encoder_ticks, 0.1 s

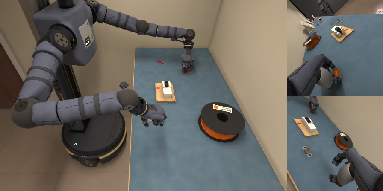R joints 36 78 -33 102 88 -59 -13, 514 -399 123, 0 0 -100, 87 50 0, 32, tips 15 23 124, 24 71 126, 7 70 126, -10 40 66, -21 39 59. L joints 67 11 -33 27 71 -86 -86, 673 164 20, 0 0 -100, -4 100 0, 7, tips 15 -31 124, 15 -62 125, 7 -44 66, -9 -40 58, -21 -40 53. Torso joints 630. Base. Camera 533 -863 729, -9 72 -69, 99 13 1
2455,2931,1668,3210,3055,1381,1900,32,15,23,124,24,71,126,7,70,126,-10,40,66,-21,39,59,2806,2177,1671,2355,2860,1071,1073,7,15,-31,124,15,-62,125,7,-44,66,-9,-40,58,-21,-40,53,630,0,0,2048

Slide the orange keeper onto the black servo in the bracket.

2455,2931,1668,3211,3055,1381,1901,32,15,23,124,23,71,126,7,71,126,-10,40,66,-21,40,60,2782,2203,1678,2453,2858,1055,1150,0,17,-50,117,18,-45,118,7,-44,64,-10,-41,57,-21,-41,52,630,0,0,2048
